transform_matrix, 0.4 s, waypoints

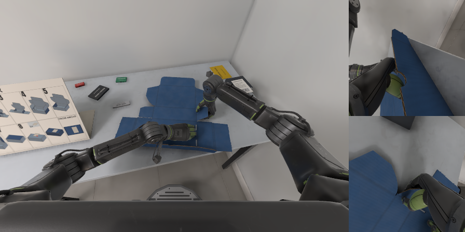R 539 -137 823, 8 55 -83, -2 -83 -56, 6, tips 16 37 122, 20 58 125, 4 58 125, -12 58 121, -27 58 109. L 400 -35 813, 51 -6 -86, 7 100 -3, 96, tips 12 13 122, 19 -105 124, 5 -106 125, -13 -107 122, -28 -104 102. Base. Head 0 55. Camera 93 0 1418, 57 0 -82, 0 -100 0
right matrix: 0.997 -0.021 0.078 0.539 -0.061 -0.831 0.554 -0.137 0.053 -0.557 -0.829 0.823; gripper: 0.006; thumb: 0.016 0.037 0.122; index: 0.020 0.058 0.125; middle: 0.004 0.058 0.125; ring: -0.012 0.058 0.121; little: -0.027 0.058 0.109
left matrix: -0.860 0.069 0.506 0.400 0.044 0.997 -0.062 -0.035 -0.508 -0.031 -0.861 0.813; gripper: 0.096; thumb: 0.012 0.013 0.122; index: 0.019 -0.105 0.124; middle: 0.005 -0.106 0.125; ring: -0.013 -0.107 0.122; little: -0.028 -0.104 0.102
base: 0.000 0.000 0.000
head: 0.000 0.961

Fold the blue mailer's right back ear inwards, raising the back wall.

right matrix: 0.997 -0.022 0.078 0.539 -0.062 -0.830 0.554 -0.137 0.053 -0.557 -0.829 0.822; gripper: 0.003; thumb: 0.015 0.036 0.124; index: 0.021 0.054 0.125; middle: 0.004 0.053 0.125; ring: -0.013 0.054 0.122; little: -0.028 0.052 0.109
left matrix: -0.864 0.068 0.500 0.401 0.050 0.998 -0.050 -0.032 -0.502 -0.018 -0.865 0.805; thumb: 0.018 0.011 0.123; index: 0.024 -0.106 0.124
